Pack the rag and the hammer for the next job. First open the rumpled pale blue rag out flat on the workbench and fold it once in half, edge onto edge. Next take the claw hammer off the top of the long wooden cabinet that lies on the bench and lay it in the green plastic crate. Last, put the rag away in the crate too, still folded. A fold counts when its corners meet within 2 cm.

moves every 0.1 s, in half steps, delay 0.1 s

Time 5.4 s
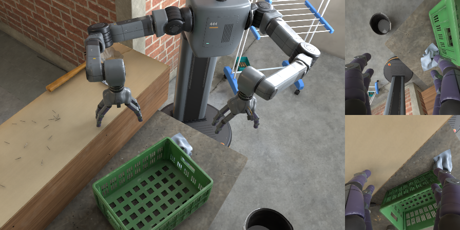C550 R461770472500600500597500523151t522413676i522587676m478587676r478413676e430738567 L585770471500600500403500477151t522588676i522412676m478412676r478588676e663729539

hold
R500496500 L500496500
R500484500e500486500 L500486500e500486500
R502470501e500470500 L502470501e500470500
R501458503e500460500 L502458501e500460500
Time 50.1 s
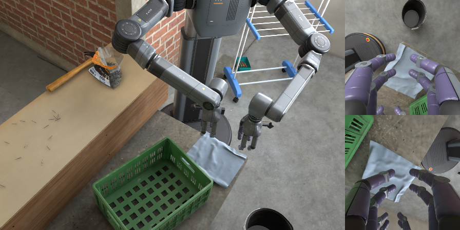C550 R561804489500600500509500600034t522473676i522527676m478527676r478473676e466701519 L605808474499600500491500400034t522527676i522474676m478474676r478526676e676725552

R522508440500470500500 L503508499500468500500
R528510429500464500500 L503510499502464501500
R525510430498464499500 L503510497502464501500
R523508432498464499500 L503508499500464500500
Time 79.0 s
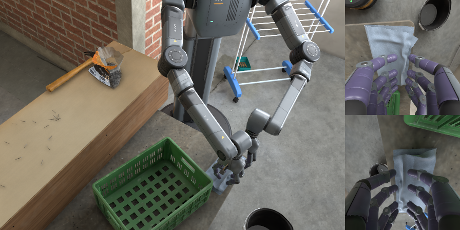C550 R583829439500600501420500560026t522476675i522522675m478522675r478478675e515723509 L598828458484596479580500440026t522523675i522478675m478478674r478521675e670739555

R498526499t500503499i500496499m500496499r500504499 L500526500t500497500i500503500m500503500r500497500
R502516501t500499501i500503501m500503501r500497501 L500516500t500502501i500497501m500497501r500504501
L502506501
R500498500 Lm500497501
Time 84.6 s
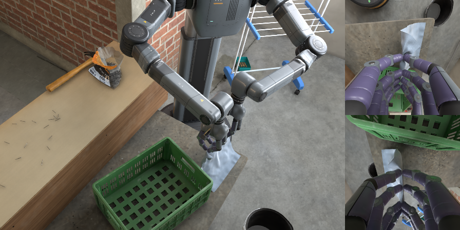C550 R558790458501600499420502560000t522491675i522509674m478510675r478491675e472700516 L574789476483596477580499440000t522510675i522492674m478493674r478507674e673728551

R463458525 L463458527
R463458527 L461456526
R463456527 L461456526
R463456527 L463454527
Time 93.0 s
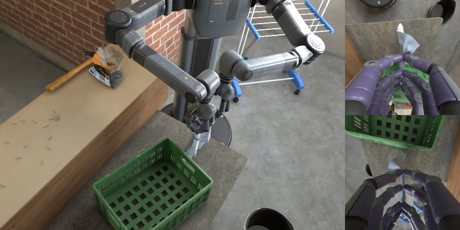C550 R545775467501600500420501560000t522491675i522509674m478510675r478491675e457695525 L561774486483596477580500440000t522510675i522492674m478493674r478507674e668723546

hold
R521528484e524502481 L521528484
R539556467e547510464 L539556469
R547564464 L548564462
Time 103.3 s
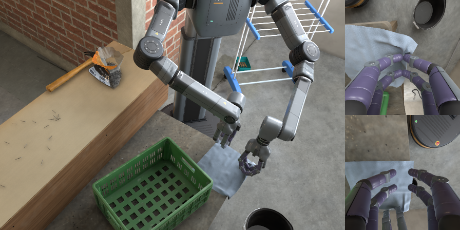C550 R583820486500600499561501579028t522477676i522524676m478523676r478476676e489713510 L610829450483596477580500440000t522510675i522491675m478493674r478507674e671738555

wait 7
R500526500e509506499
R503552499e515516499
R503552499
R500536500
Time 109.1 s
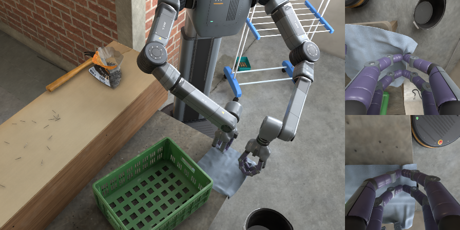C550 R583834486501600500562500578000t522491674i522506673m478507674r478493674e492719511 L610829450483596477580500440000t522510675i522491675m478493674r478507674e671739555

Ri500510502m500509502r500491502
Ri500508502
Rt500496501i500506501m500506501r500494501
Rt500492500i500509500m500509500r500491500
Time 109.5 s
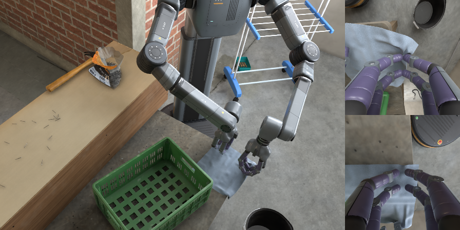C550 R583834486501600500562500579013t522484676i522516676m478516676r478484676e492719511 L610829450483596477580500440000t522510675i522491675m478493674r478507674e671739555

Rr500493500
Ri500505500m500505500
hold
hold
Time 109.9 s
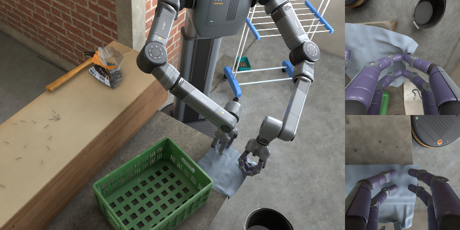C550 R583834486501600500562500579029t522476676i522524676m478524676r478476676e492719511 L610829450483596477580500440000t522510675i522491675m478493674r478507674e671739555

hold
R499508502
R499514502
R500512500
hold
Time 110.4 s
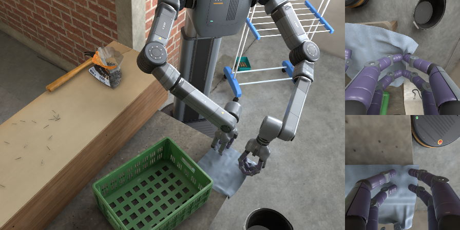C550 R584835486501600500562500579029t522476675i522524676m478524676r478476676e493720511 L610829451483596477580500440000t522510675i522491675m478493674r478507674e671739555

hold
Rt500500501r500499501
R497510501
R497508501
hold
Rt500503500i500497500m500496500r500503500
R497506501t500504498i500494498m500494498r500506498
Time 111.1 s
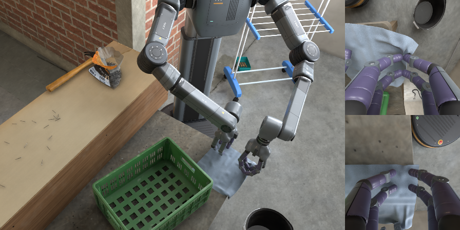C550 R583835486500600499562500579028t522477676i522524676m478524676r478477676e493720511 L610829450483596477580500440000t522510675i522491675m478493674r478507674e671739555

Rt500509497i500487496m500487496r500513496
R499506502t500512496i500482494m500483494r500518494
R500506500i500486495r500514495
Rt500506499i500492498
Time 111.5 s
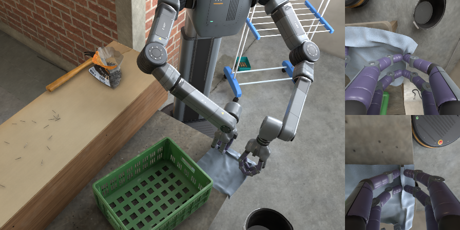C550 R583835486501600500562500579002t522488672i522509671m478510671r478491672e493720511 L610829450483596477580500440000t522510675i522491675m478493674r478507674e671739555

R499504502t500501501i500499501m500498500r500503500
Rt500499501i500502502m500500501r500500501
R499506502t500498502i500503502m500502502r500498502
R499508502i500504502m500502502
hold
R499508502
Rt500499501i500500501m500499500r500500501
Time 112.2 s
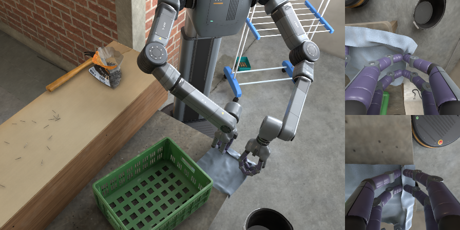C550 R583835486501600500562500579002t522489673i522510673m478510673r478491674e493720511 L610829450483596477580500440000t522510675i522491675m478493674r478507674e671739555

Rt500503499i500495498m500494498r500506498
R499506502t500508498i500488495m500488495r500512495
Rm500488495r500512495
Rt500507498i500489495r500512495
R499508502t500507497i500488495m500488495
Rm500487495r500512495
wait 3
R498490499r500513495 L498490499
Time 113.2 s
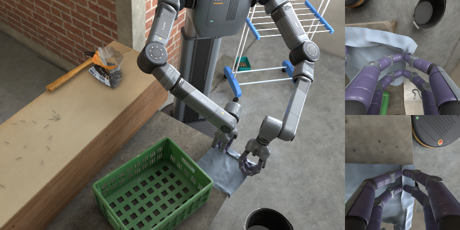C550 R583835486501600500562500579000t522491673i522509673m478510674r478491673e493720511 L610829450483596477580500440000t522510675i522491675m478493674r478507674e671739555

R498474499 L498478499
R499464497500500500500t500508497 L499470502
R497458501r500513494 L500468506502500501500
R494446506500498500500i500487495 L499458515502498501500
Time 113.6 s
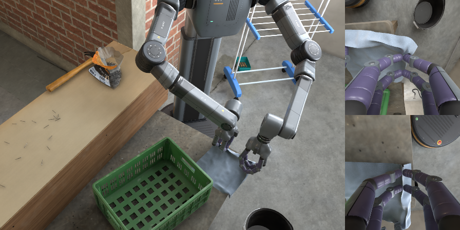C550 R583830485501600500562500579000t522491673i522509673m478510674r478491674e491718511 L610824451483596478580500440000t522510675i522491675m478493674r478507674e672737556

R489434513500496500500m500486494 L496444524
R488426517 L492436529500498500500
R486422521501496503500r500514494 L491434531500496500500
R486422522501496503500 L492434533502496501500
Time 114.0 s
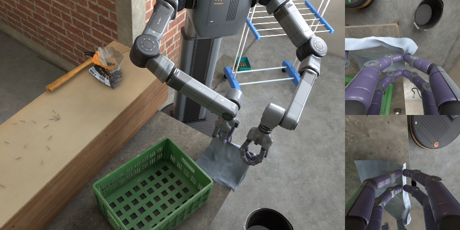C550 R580813489501600499560500580000t522491674i522509674m478510674r478491674e483710512 L609810457484596477581500442000t522510675i522491675m478493674r478507674e680732558

R487426523502496501500t500509497e473462505 L495436537502496501500
R489436524502496501500 L496442535
R492444527500496500500 L498448535503498499500
R494452530500496500500t500509496i500486494m500485494 L500456536503496499500
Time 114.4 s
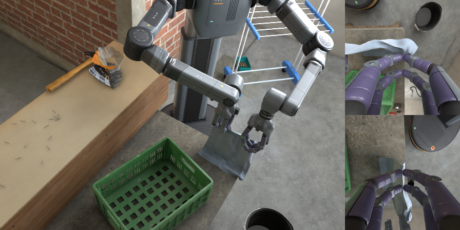C550 R578798494501600499557500582000t522491674i522510674m478510674r478491674e477703513 L608797464484596477583500444000t522510675i522491675m478493674r478507674e686728562

R494454528501496503500r500515494 L500462536
R497456531501496503500 L502462537502498501500
R499458532502496501500i500485493 L503462539502498501500
R497458533502496501500 L503460539500498500500
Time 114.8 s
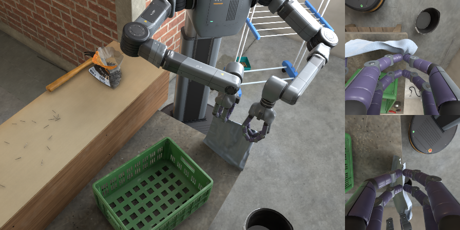C550 R577788501500600499555500584000t522491674i522509674m478510675r478491674e474699514 L608789473485596477584500446000t522510675i522491675m478493674r478507674e691725566

R497460531500496500500t500510496m500484493r500515493 L502464535500496500500
R498476518 L499478521
R498494506 L499494508
hold
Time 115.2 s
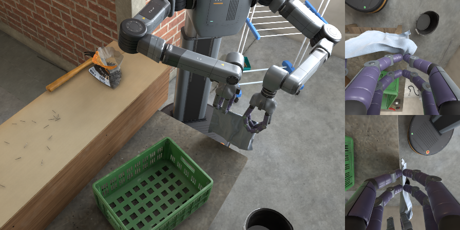C550 R577783505501600499553501585000t522491675i522510674m478510675r478491675e473698515 L609784478485596476585500447000t522510675i522491675m478493674r478507674e694724568

R501500498502500501500
hold
hold
hold
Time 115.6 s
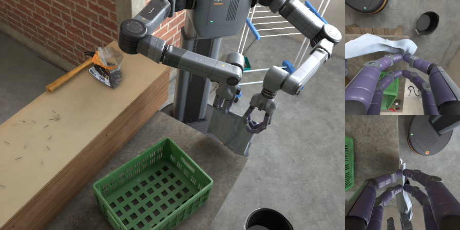C550 R577783505500600500553500585000t522491675i522510674m478510675r478491675e473698515 L609784478485596477585500447000t522510675i522491675m478493674r478507674e694724568

hold
hold
hold
hold
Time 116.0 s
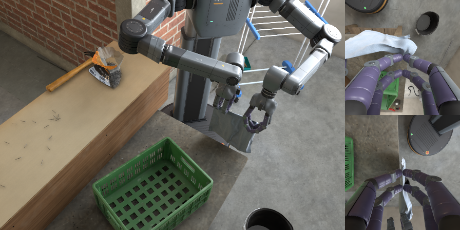C550 R577783505500600500553500585000t522491675i522510674m478510675r478491675e473698515 L609784478485596477585500447000t522510675i522491675m478493674r478507674e694724568

hold
R500500500
hold
R500502500 L498500499
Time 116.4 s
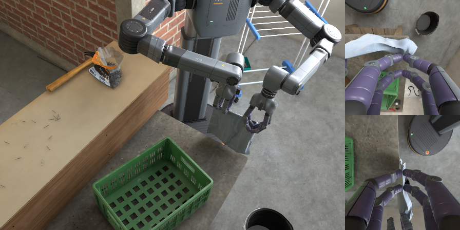C550 R577783505500600500553500585000t522491675i522510674m478510675r478491675e473698515 L609784478485596477585500447000t522510675i522491675m478493674r478507674e694724568

R490514488 L490510486
R477528470 L479524471
R468538459 L469536461
R466544454 L467540456
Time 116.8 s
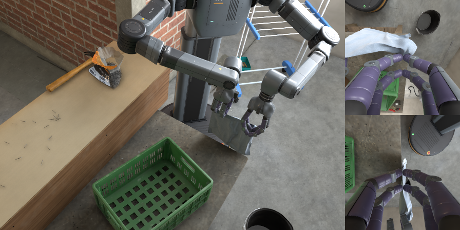C550 R573788500500600500553500585000t522491675i522510674m478510675r478491675e471700516 L605788472485596477585500447000t522510675i522491675m478493674r478507674e689726563

R465544455e481508510 L467542456
R469544457e487508508 L468542459
R469542455e489508507 L470542459
R468544454 L469542457
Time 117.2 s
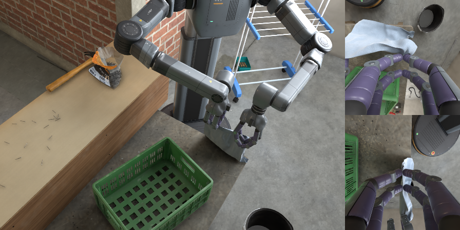C550 R565798490500600500553500585000t522491675i522510674m478510675r478491675e468702518 L598798463485596477585501447000t522510675i522491675m478493674r478507674e679729556

R464544451 L468540454
R463542450 L466538452
R464536447 L467534450
R466532447 L468530448
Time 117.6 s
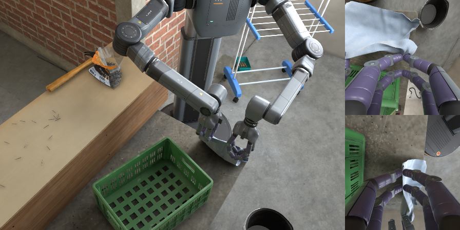C550 R557807479500600500553499585000t522491675i522510674m478510675r478491675e467705519 L590807453485596478585501447000t522510675i522491675m478493674r478507674e667732549

R467526445 L467526445
R467524444 L467522445
R471524451 L470520453498500499500
R478522462501500498500 L477520464501500498500
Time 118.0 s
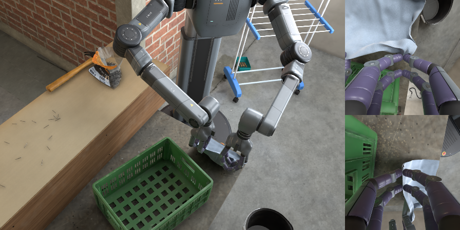C550 R550813467500600501553499585000t522491675i522510674m478510675r478491675e467707519 L583812442485596478585501447000t522510675i522491675m478493674r478507674e652732543

R495518492506500494500 L495518490503500497500
R515516524512500491500 L513514517506500494500
R524516540513500492500 L526516535509500493500
R529514544516500491500 L526516539511500493500
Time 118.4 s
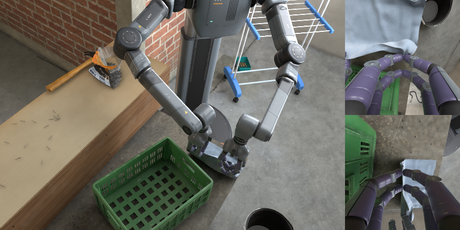C550 R552817470506600508553490584000t522491675i522510674m478510675r478491675e468711519 L585816444489598483585500447000t522510675i522491675m478493674r478507674e650733542

R526516541517500489500 L524516539511498493500
R524516540519500488500 L519514535511500493500
R522516540520500486500 L520516533513500492500
R522516540522500487500 L519516535513500492500
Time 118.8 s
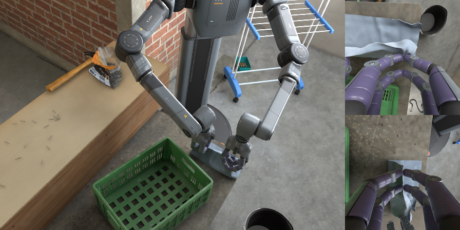C550 R558820479514597522551474582000t522491674i522510674m478510675r478492674e468715520 L590820452495599491585500447000t522510675i522491675m478493674r478507674e653733543

R524514539522500487500 L521516535513500492500
R524514539520500486500 L522516533513500492500
R516510527514500490500 L515510523510500495500
hold
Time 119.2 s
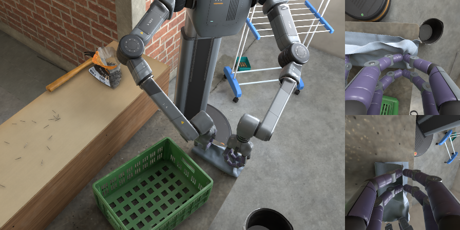C550 R563823488522591535548458577000t522491674i522510674m478510675r478492674e470720521 L594823458500600500585500447000t522510675i522491675m478493674r478507674e654734544

hold
Rr500515493
L500500500
hold
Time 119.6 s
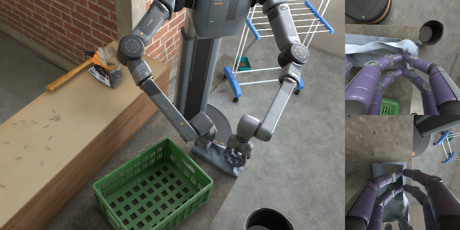C550 R563823488523591536548458577000t522491674i522510674m478510675r478492674e470720521 L594823459500600500585500447000t522510675i522491675m478493674r478507674e653734544

hold
hold
R500500500
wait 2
R508510507 L506506502
R516518514 L511514506
R519522518 L512518507
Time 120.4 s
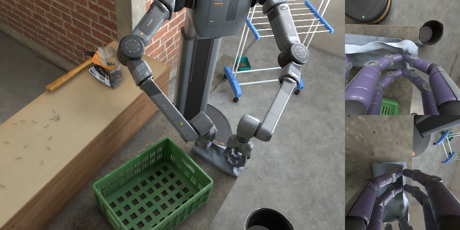C550 R564824488523591536548458577000t522491674i522510674m478510675r478492674e471721521 L595824459500600500585500447000t522510675i522491675m478493674r478507674e654734545

R516522514499500502500e513502494 L509518503
R507520509489500507500 L506516502
R501514503479500512500 L501514498
R498512499476500515500 L497512497
